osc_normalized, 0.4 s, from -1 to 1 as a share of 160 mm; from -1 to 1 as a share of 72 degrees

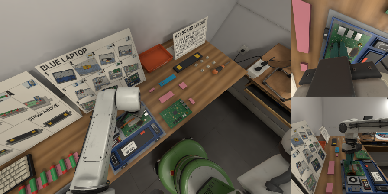R 615 139 40, 0 0 -100, -86 -51 0, 7. Base. Head -35 68. Camera 489 162 568, 31 -22 -93, -57 -82 0

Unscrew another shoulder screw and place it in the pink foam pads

[0.017, 0.020, 0.001, 0.001, -0.001, 0.625, 0.99, 0.000, 0.000, 0.000, 0.000, 0.000]
